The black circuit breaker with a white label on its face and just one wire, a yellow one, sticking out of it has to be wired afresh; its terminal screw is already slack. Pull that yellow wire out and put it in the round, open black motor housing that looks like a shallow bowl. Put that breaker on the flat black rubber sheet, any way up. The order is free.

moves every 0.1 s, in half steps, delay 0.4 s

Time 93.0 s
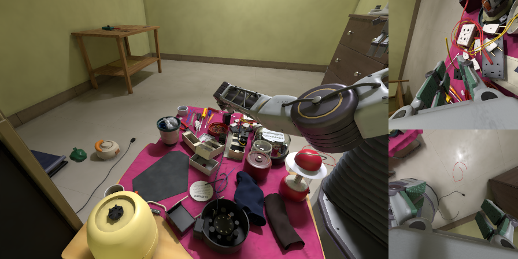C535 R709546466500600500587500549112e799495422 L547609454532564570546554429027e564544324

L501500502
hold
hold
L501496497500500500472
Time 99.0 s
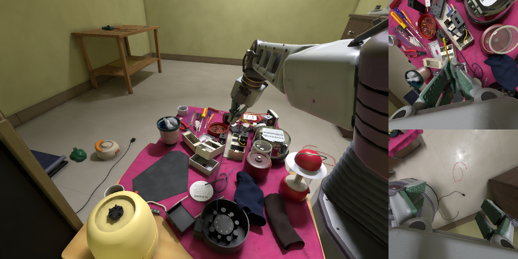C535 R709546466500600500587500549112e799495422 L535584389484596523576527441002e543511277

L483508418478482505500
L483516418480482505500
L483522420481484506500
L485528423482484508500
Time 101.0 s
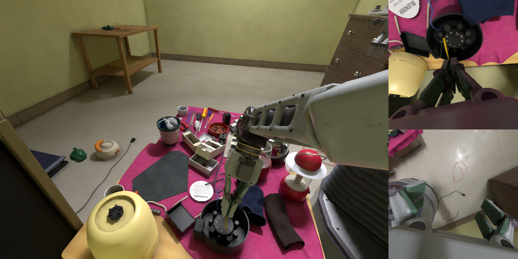C535 R708546466500600500587500549112e799495422 L521609317470582452595521476002e545502263

L501498502
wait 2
L502496499
hold
L502498499
L502504499
L502510499
L502516499
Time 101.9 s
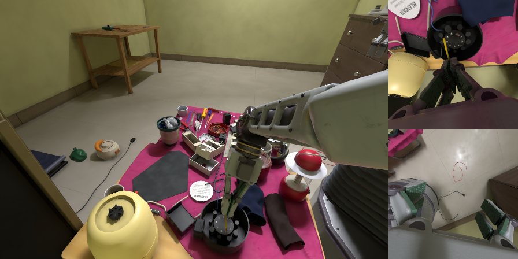C535 R708546466500600500587500549112e799495422 L521609317470582452595521476002e545502263

L502522499
L502528499
L502532499
L502530499
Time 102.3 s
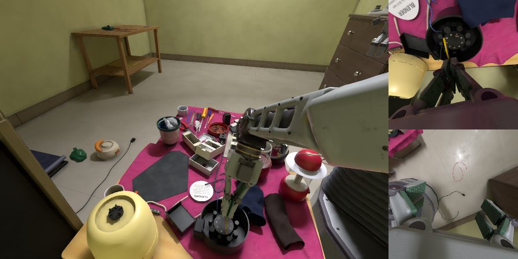C535 R709546466500600500587500549112e799495422 L521610317470582452595521476002e545503263

L502528499e499516513
L503524501
L498518501
L500514500
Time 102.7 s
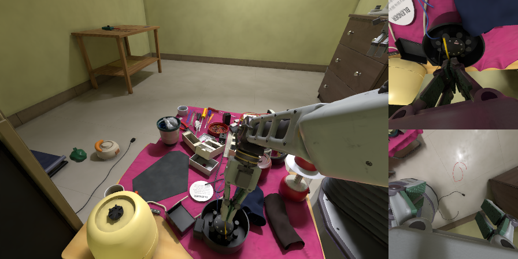C535 R708546466500600500587500549112e799495422 L522616317470582452595521476002e545508265

L500512500
L501510502
L502508499
hold
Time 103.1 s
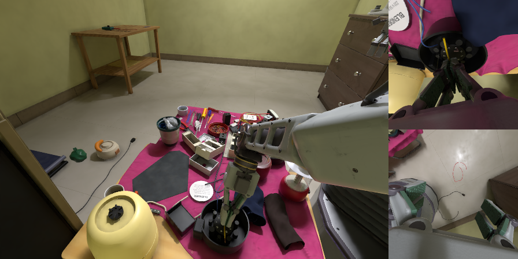C535 R708546466500600500587500549112e799495422 L522622317470582452595521476002e545511267

hold
hold
L500498500500498500514
L500498500500500500509
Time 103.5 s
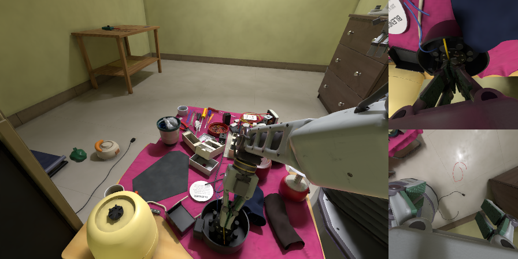C535 R708546466500600500587500549112e799495422 L522625317470582452595521476002e546513268

L500496500500500500500
hold
hold
hold
L500494500
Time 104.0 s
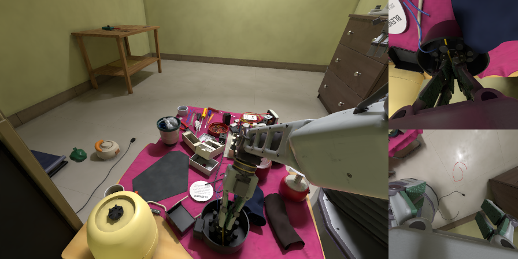C535 R709546466500600500587500549112e799495422 L522625317470582452595521477008e546513268

L500488500
L502482499
L502476499
L499466498
L499456498
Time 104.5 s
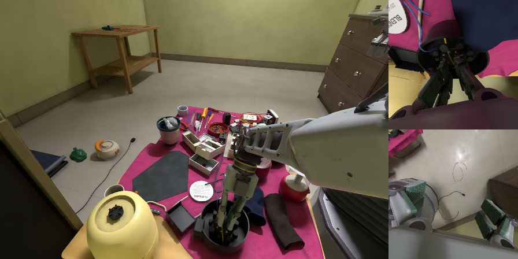C535 R708546466500600500587500549112e799495422 L522624317470582452595521477015e546513268

L499450498
L499448498
L500450500
L501456502
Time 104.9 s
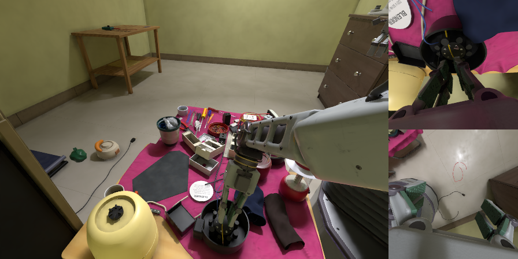C535 R708546466500600500587500549112e799495422 L522620317470582452595521477015e545510267

L500464500
L500474500
hold
L502494499
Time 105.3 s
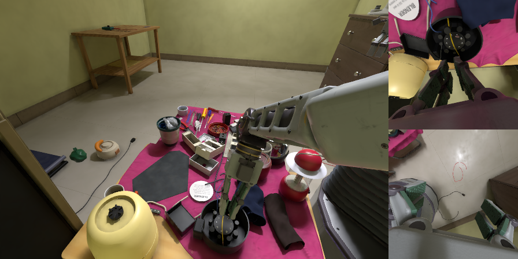C535 R709546466500600500587500549112e799495422 L521609317470582452595521477015e545503264

hold
hold
L502490510504500498500
L504482524506498499500
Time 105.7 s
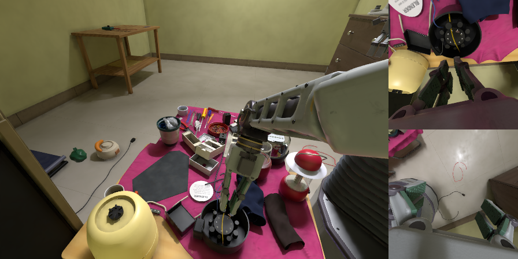C535 R708546466500600500587500549112e799495422 L521605318470582452595521477015e545500263

L507470541511498500500
L511464552514498498500
L512454565519496498500
L514448575523494496500
L516446578523494496500
